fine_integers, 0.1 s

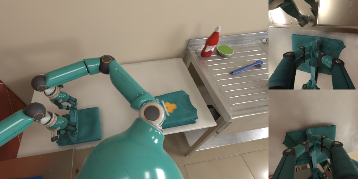R 485 -39 95, -15 -21 -97, -56 -79 26, 0, tips 0 -8 144, 12 9 146, -12 9 146. L 366 40 96, -15 -21 -96, 56 79 -26, 2, tips 0 9 143, 12 -10 146, -12 -10 146. Base. Camera -64 35 842, 42 -43 -80, -72 -70 0
48474,-3927,9531,27511,-8798,-1186,25,0,-809,14353,1152,941,14570,-1152,912,14562,36636,4008,9594,-9198,-28929,3870,222,0,915,14348,1152,-995,14569,-1151,-1039,14567,0,0,0

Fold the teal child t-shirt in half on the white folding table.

48976,-3143,7984,27333,-8746,-1204,0,0,63,13957,1151,141,14243,-1152,137,14242,37195,4768,7900,-9197,-28871,4159,0,0,36,13954,1152,-254,14250,-1152,-275,14249,0,-3,0
